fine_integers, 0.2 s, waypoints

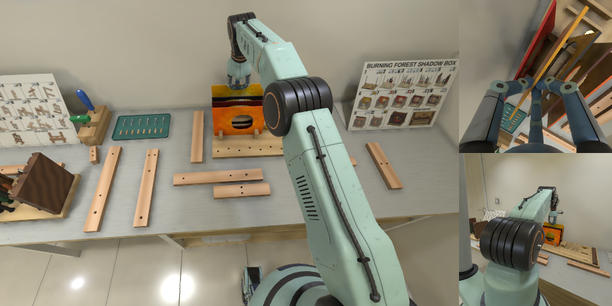R 711 211 213, 22 2 -98, -97 -9 -22, 2, tips 0 -11 144, 6 5 142, -5 5 143. Base. Camera 40 213 742, 54 3 -84, 5 -100 0
71138,21084,21339,-21924,20012,-2209,157,0,-1118,14445,582,502,14239,-550,509,14283,0,0,0

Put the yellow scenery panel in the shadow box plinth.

71142,21083,22340,-21909,19995,-2238,0,0,137,13735,-598,-354,13400,734,-385,13375,-3,-14,0
